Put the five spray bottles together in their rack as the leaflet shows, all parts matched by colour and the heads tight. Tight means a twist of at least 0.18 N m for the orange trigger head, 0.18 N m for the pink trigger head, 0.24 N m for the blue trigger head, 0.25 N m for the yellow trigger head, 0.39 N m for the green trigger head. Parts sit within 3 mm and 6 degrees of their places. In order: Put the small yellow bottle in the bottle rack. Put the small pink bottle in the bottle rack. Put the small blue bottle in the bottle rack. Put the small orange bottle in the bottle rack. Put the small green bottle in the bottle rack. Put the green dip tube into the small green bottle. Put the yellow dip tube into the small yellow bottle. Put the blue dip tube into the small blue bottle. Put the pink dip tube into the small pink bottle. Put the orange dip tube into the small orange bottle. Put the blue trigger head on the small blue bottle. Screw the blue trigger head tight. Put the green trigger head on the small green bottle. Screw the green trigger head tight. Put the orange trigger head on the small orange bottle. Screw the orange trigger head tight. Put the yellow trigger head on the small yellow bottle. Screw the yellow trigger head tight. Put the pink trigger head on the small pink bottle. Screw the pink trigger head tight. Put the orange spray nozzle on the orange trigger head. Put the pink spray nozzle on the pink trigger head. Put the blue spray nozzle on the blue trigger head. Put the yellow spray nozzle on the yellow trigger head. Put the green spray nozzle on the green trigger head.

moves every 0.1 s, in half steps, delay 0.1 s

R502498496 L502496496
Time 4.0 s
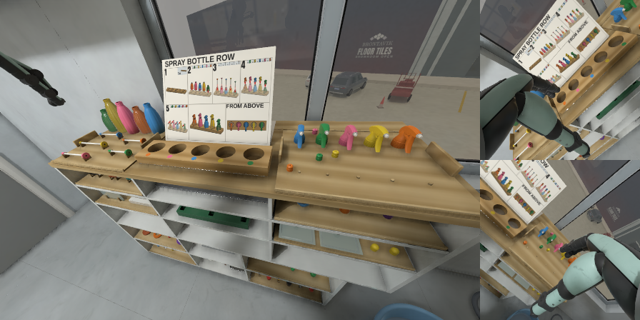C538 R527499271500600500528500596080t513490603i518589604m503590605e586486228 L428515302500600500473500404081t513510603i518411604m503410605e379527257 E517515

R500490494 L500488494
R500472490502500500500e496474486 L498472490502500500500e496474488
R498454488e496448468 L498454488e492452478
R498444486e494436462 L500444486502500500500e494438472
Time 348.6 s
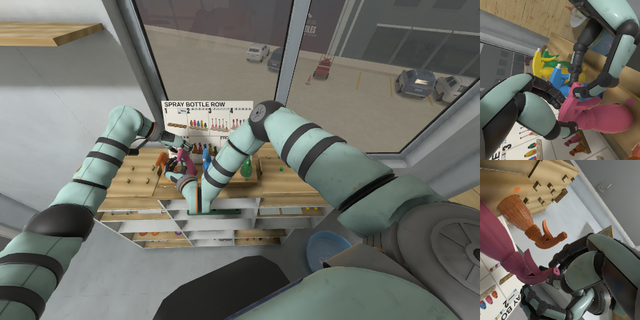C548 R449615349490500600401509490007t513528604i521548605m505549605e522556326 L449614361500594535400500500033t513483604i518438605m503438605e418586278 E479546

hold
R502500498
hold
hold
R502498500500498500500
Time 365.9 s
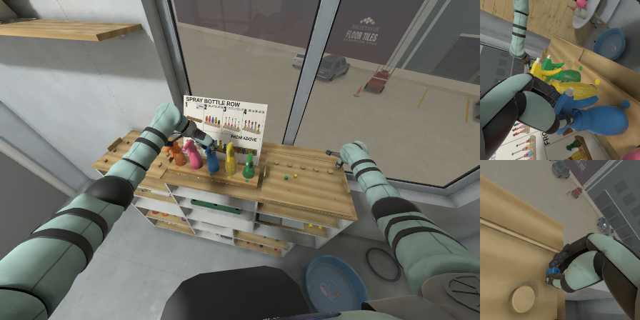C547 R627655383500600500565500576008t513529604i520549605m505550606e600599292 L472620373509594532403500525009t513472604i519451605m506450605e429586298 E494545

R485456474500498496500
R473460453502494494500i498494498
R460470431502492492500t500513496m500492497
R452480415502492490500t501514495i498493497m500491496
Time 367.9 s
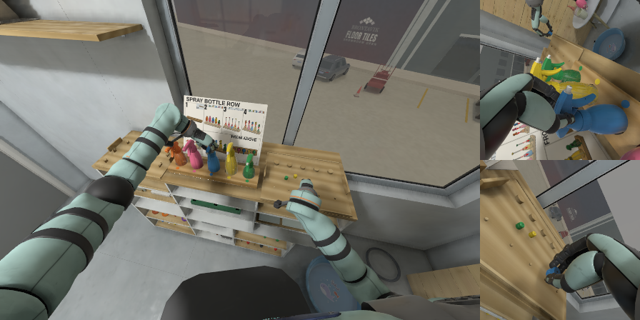C547 R562636332534593516532473591008t513529604i520549605m505550606e586628250 L472620373509594532403500525009t514472604i519451606m503451605e429586298 E494545

R399480523504484484500e441500556
R402482521505476478500t499513496i499495499e459494555
R406482518509468470500t499514495i499494498e475486557
R410482516511464462500e488480560 Lt503469484i499523488
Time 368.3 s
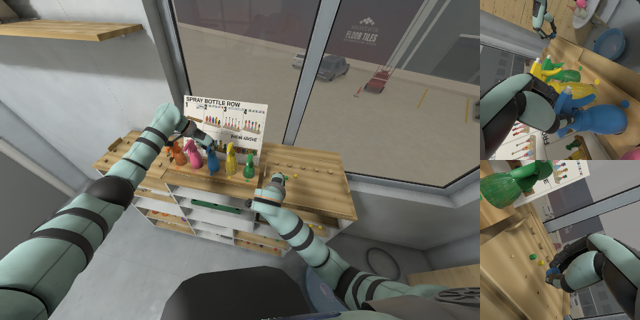C547 R540632337544586524516466593008t513529604i520549605m505550606e573629262 L472620373509594532403500525009t514472604i517451606m504451605e429586298 E494545

R412482516511460458500e494474566 Lt503468483m500512494
R414484516511456456500 Li499524488
R416486516511456454500 Lt503467483
R418486518509458454500 Lt503466482
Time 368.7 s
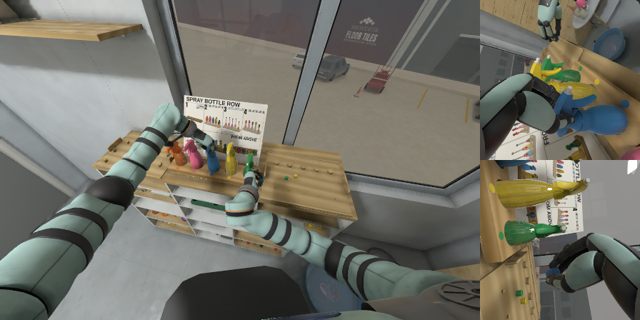C547 R517627341559562551470458586007t513529604i520548605m505550606e568622279 L472620373509594532403500525009t514472604i518451605m504451605e429586298 E494545

R418484518509456456500e486454572 Lt503466481i499525487m500513493
R418484516511456456500e484448574
R418484516511456456500e480444569 Lt504465480i499526486
R418484518509456456500e476438565
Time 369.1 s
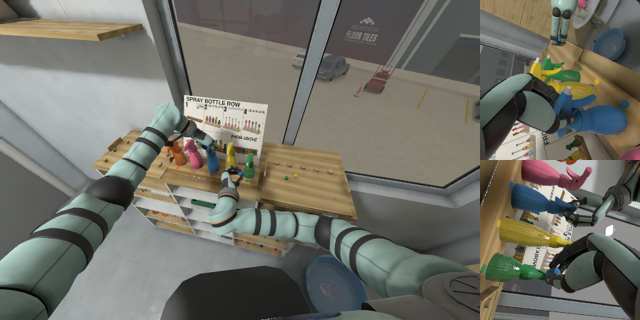C547 R498623345557534575432468566007t513529604i520548605m505550606e563611294 L472620373509594532403500525008t513472604i517451605m504451605e429586298 E494545

R420484518509456454500e474432563
R422484518509456454500e470428559
R424484520507458458500e467426553
R435486524505466464500e467432543
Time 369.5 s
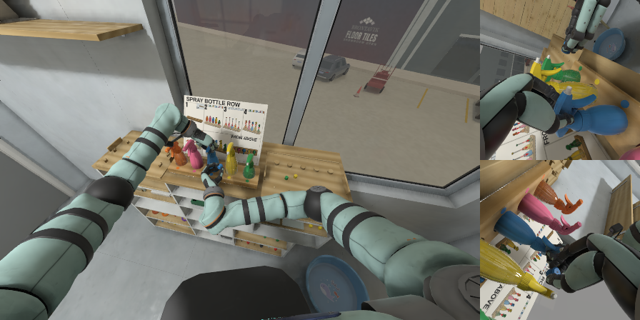C547 R482620349540511591410489541007t512529604i520548605m505550606e557600304 L472620373509594532403500525008t513472604i517451605m504451605e429586298 E494545

R447488527503474474500e469442531
R467492525502484486500
R484494516500492494500
R494496508t500512496i499496499m500492496
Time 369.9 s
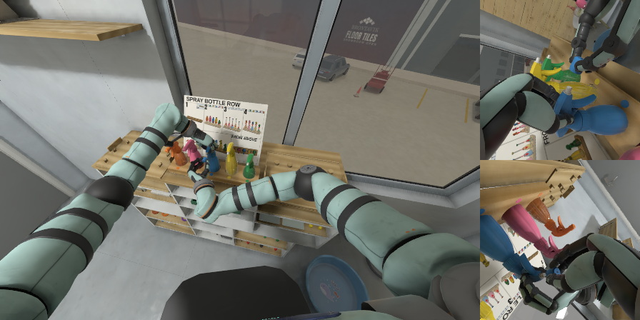C547 R469618354523499597403507523007t512529604i520548605m505550606e550589310 L473620373509594532403500525008t513472604i517451605m504451605e429586298 E494545

Rt500510497i499497499m500493497
hold
hold
hold
